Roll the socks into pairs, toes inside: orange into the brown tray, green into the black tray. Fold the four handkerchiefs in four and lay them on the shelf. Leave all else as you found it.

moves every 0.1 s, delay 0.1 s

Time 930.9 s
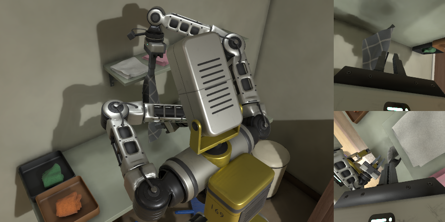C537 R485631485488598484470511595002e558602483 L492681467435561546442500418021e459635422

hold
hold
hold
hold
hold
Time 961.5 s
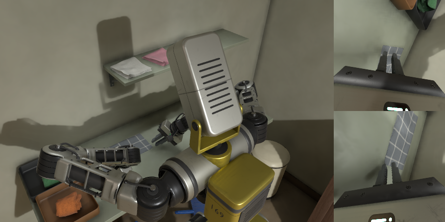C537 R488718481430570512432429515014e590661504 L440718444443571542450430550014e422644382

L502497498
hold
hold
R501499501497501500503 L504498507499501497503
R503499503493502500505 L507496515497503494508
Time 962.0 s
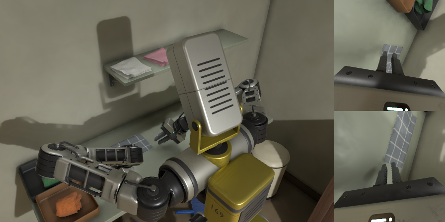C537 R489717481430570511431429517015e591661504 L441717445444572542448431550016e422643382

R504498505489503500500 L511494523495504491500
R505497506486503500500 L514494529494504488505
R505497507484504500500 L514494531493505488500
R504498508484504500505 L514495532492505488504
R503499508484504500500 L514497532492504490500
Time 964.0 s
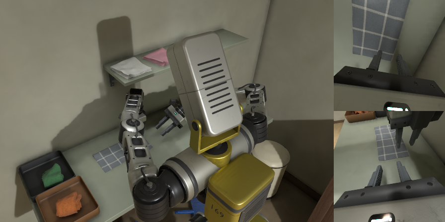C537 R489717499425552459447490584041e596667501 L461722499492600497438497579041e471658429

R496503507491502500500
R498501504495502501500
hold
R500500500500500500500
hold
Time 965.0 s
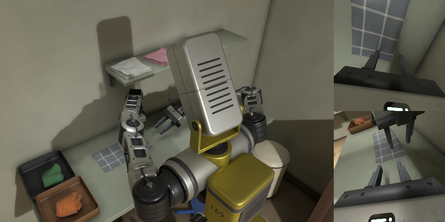C537 R488718501424547455449500586041e594669501 L461723499494600498438498579053e467659428

L500510498501500494500
L501510498500500495500
L501509499500500496500
L500506500
L500503500500500499500
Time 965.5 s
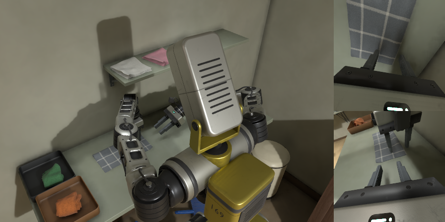C537 R488718501424547455449500586041e594669501 L461728498504600500438502578056e466662427

hold
hold
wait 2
L500501500
hold
L500501500
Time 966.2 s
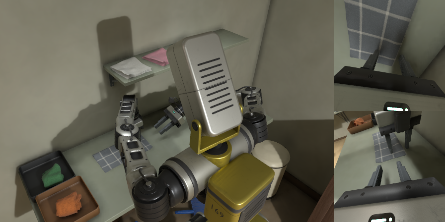C537 R488718501424547455449500586041e594669501 L461729498504600500438503579056e466662427

hold
L500501500
L500501500500500500492
L501500499
L502500497500500500492
L502500497
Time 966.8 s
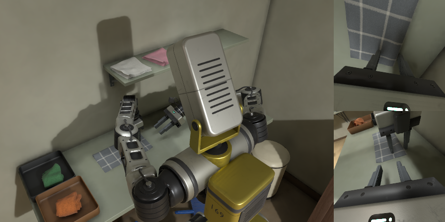C537 R488718501424547455449500586041e594669501 L462729497504600500438502579039e464662426

L502501497500500500492
L502501497
L502502497500500500492
L502502497
L502502497500500500492
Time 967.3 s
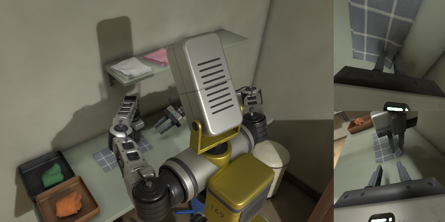C537 R488718501424547455449500586041e594669501 L463729496504600500438502578023e460662425

L503502496
L503502497500500500494
L503502497
L502502497500500500495
L502501497
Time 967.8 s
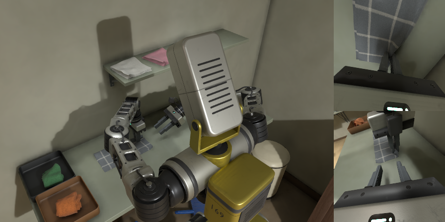C537 R488718501424547455449500586041e594669501 L464729494504600500438502579003e457661423

L502501497
L502502498
hold
L501501499500500499490
hold
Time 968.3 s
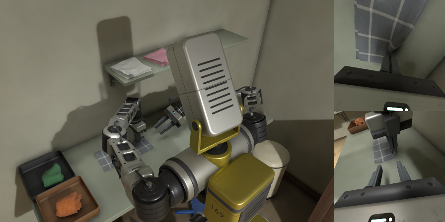C537 R488718501424547455449500586041e594669501 L465729493504600500438502579003e456661423

hold
L500497499501500500500
L501492497503500501500
L503486495505500501500
L505483492507499500500
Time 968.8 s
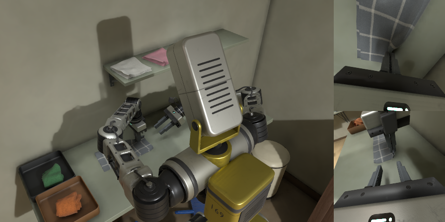C537 R488718501424547455449500586041e594669501 L466725492503600506438497578003e450658420

L506482490508499500500
L507483489507500499500
L508484488507500499500
L508486487506499500500
L507490489505499500500
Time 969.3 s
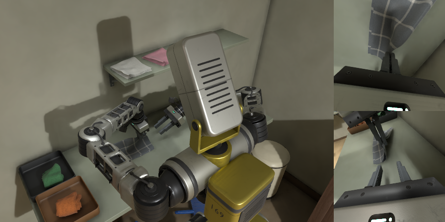C537 R488718501424547455449500586041e594669501 L470716486503598519437487577003e439652410

L506493492504500499500e492493492
L503496496
hold
hold
hold
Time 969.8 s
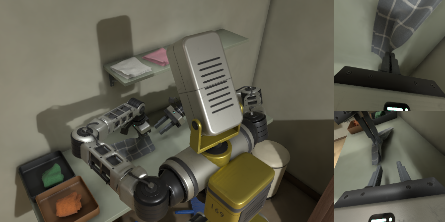C537 R488718501424547455449500586041e594669501 L471715484504597522437485576003e436650408

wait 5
R499500496499500499500
R499499490497500498497e502504499
R498499485495500498500e502504499
R496499482494501498500
R491499482494501498500 L500500499
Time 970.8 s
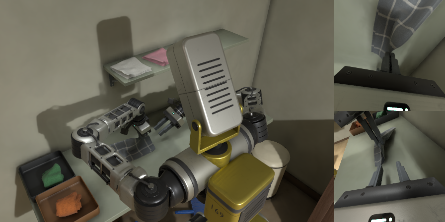C537 R487718495425546453450507586038e594670501 L471715484504597522437485576003e436650408

R488501484495500498500
R486503486495500498500
R485505488495501498500e488510500
R485508489496501498500
R486509489497501499500
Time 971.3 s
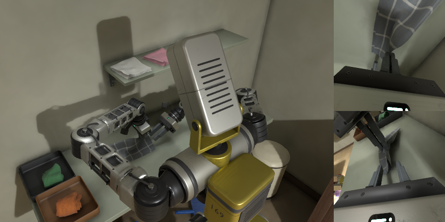C537 R480719488426545449451516586038e587673502 L471715483504597522437485576003e436650408

R489508492
R493506494
R496503497
hold
R500500500
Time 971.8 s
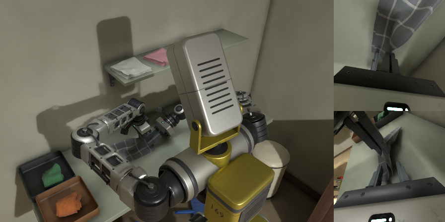C537 R476723484426544449452518586038e584676502 L471715483504597522437485576003e436650408

hold
R500500500500501500484
hold
R501500499
R501500499499500500486
hold
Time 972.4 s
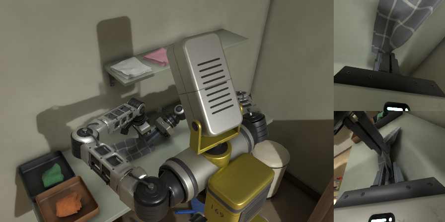C537 R476723484426544450453519586005e585676502 L471715483504597522437485576003e436650408

hold
hold
R501500500500500500495
hold
R500500500
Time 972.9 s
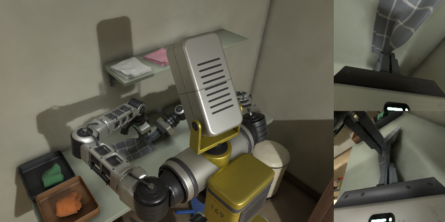C537 R476723484426544449453519586002e585676501 L471715483504597522437485576003e436650408

hold
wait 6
L500500500500500500529
hold
hold
hold
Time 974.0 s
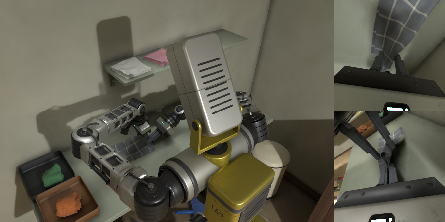C537 R476723484426544449453519586002e585676501 L471715483504597522437485576032e436650408

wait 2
L498498499502499500500
L495495497505499499500
L489489492509499499500
L482483487512498499500
L479480481513497498500e474492459
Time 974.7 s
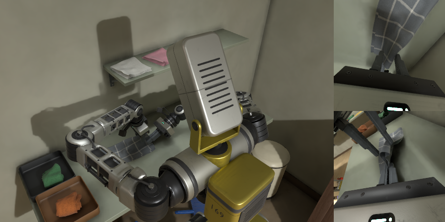C537 R476723484426544449453519586002e585676501 L467710480504594535435476572032e429649398

L479479476511497498500e477490457
L479479473509498499503
L480480472507499499500
R499496499502499499500 L481480471505499499500
R498490497505498499500 L481480470503499501500
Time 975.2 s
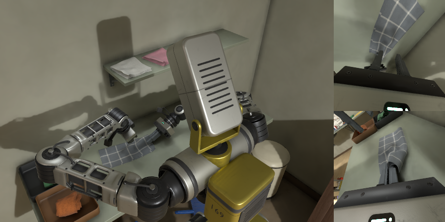C537 R476722484426544449452518586002e584675502 L455698465505586550432466565035e419645373

R496483495509497498500 L481482469501499501500
R495476493513496497500 L482482469501499501500
R495473492515496497500 L482483468
R497473492516495497500 L483484467500500501500
R498475491516495497500 L484484467500500502500
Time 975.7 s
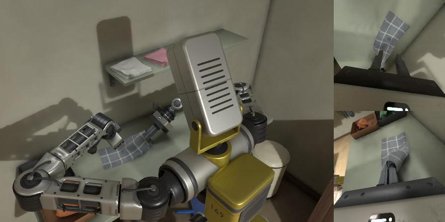C537 R474711481431557456447502585002e582660505 L446689449502585552431463563035e418644351

R499477491516495496500 L485484466e506498460
R500478490515495496500 L487486469499500501500e507499465
R501479490515495497500 L490490476498500501500e506500476
R501480491516495497500e491468497 L494495485
R502479492516495497500e490467495
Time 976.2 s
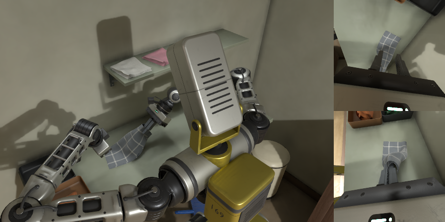C537 R474698475438573470439480577002e577642505 L440682433500586552432462563035e422644334

R503478492516495497500 L499500499
R504478493516495497500
R504478494516495496500
R504478495515495496500
R505479495515495497500
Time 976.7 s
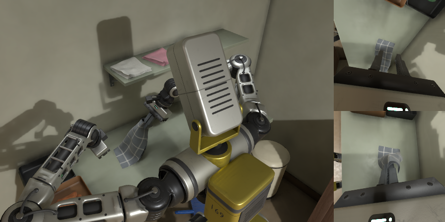C537 R476686472445583489431462562002e573627501 L439682432500586551432462563035e422644334

R506480495516495497500
R506479495516495497500
R506479495515495497500
R507478496515495497500e496476486
R507476496516495496500
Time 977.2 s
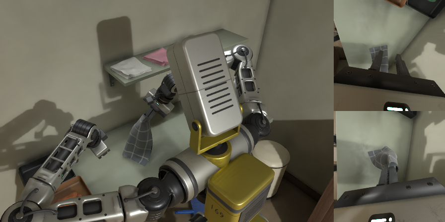C537 R479674469449586509424451542002e571615495 L439682432500586551432462563035e422644334

R508474498516495496500
R509472500515495497500
R513471504514496498500
R517472508512496498500
R521474512509497498500
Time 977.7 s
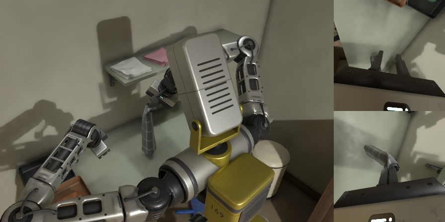C537 R486658470452582531418446517002e575606489 L439682432500586551432462563035e422644334

R523477515507498498500e527498496
R521481514506498498500e525500497
R515486511504499499500e518502499
R509491507502500499500
R504496503
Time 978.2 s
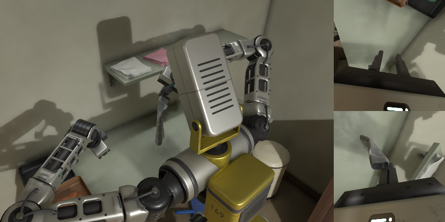C537 R496648477453580537416446510002e587606488 L439682432500586551432462563035e422644334

hold
hold
hold
hold
hold
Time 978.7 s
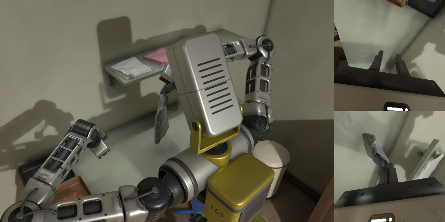C537 R496648477453580537416447510002e587606488 L439682432500586551432462563035e422644334

hold
hold
hold
hold
hold
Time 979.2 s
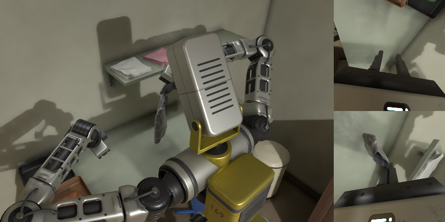C537 R496648477453580537416447510002e587606488 L439682432500586551432462563035e422644334

hold
hold
hold
hold
hold
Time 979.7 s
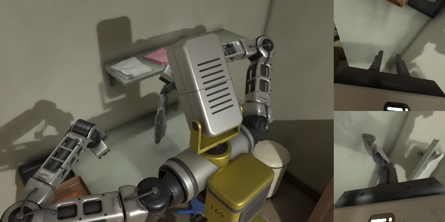C537 R496648477453580537416447510002e587606488 L439682432500586551432462563035e422644334

hold
R506498505500501501500
R513496511501503501500
R521493516501505501500 L500499500500500501500
R526492520500507501500
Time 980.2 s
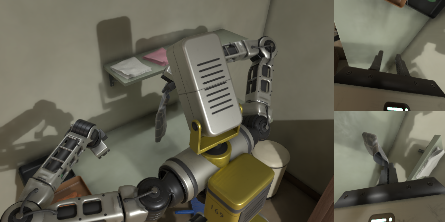C537 R500647480454580539417446512002e592609488 L439682432500586551432462563035e422644334

R529491522500507502500
R529492522501507501500e528513498
R528492522501507501500e525512496
R528492522501507501500 L500501500
R528492523501507501500
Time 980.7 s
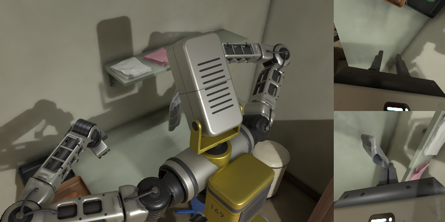C537 R515642492457578546421443523002e608617488 L439682432499586551433462563035e422644334

R528492523501507501500
R528492522501507501500e517522501
R528493522501506501500
R528494523501506501500
R528493523501506501500
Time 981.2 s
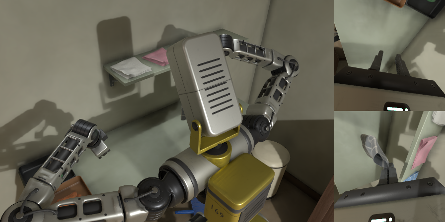C537 R533638507461576552426440532002e617629488 L439682432499586551433462563035e422644334

R528493523501505501500
R528494523501505501500
R529495522501506501500
R528495523501506501500
R528495523501505501500
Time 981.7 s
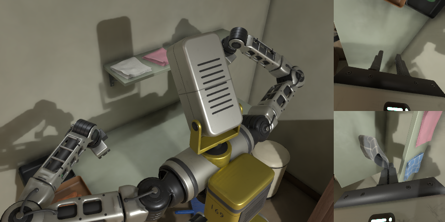C537 R547635518465575557431439538002e624638486 L439682432499586551433462563035e422644334

R528495523501505501500
R528495523501505501500
R527495524501504501500
R527495524502504501500
R528495524502505501500
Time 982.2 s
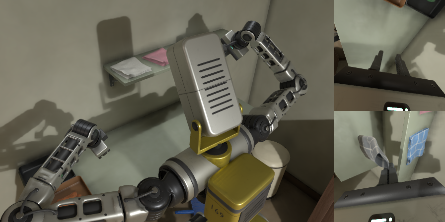C537 R564631533468572561436436542002e627645484 L439682432499586551433462563035e422644334

R527494524502505501500
R526494524502504501500
R525494526502503501500
R524495528502504501500
R521494529502504502500
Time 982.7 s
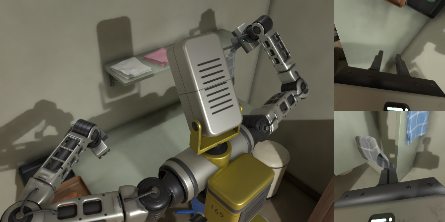C537 R578628548472570566441433545002e628647483 L439682432499586551433462563035e422644334

R516493530503503502500
R504493531504502503500
R492494532505501504500
R483494532505500504500
R479495531505500504500e491486505
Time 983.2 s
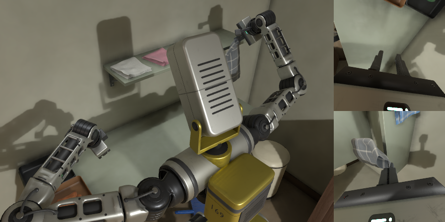C537 R579625563470565570446428543002e625642486 L439682432499586551433462563035e422644334

R478495529505500504500
R478492528505500504500
R477491528504499504500
R477487528503499504500
R478484526503500504500
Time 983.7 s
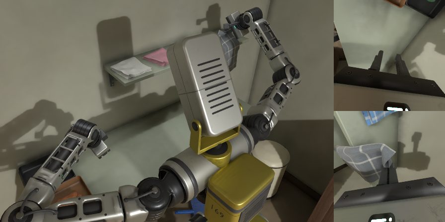C537 R567621580465557574451421537002e615633491 L439682432499586551433462563035e422644334

R479481525504500504500
R481477523504499504500
R484473520503499504500
R487469516504499504500
R489467513504499503500
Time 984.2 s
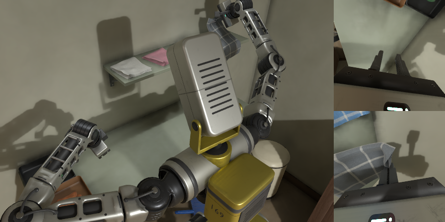C537 R557607593459549577457415531002e598622495 L439682432499586551433462563035e422644334

R493473508503500502500
R496481505503500501500
R499489503
hold
hold
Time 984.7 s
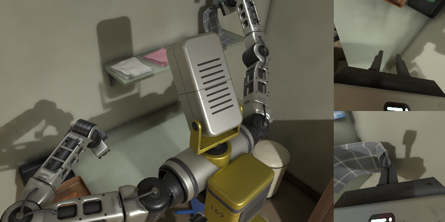C537 R554598596458545579458414528002e586616495 L439682432499586551433462563035e422644334

R501500500
hold
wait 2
R500501500
R499505501499500500500
R498510502498499500500
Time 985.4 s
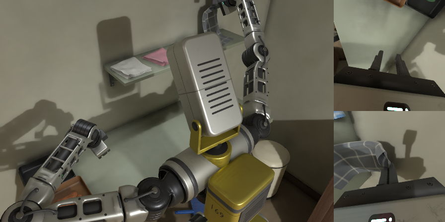C537 R554599596458546579458414528002e586616495 L439682432499586551433462563035e422644334

R496515502497496499500
R497521501496495497500
R498523500496493497500
R501522499496491497500
R504521496496491497500
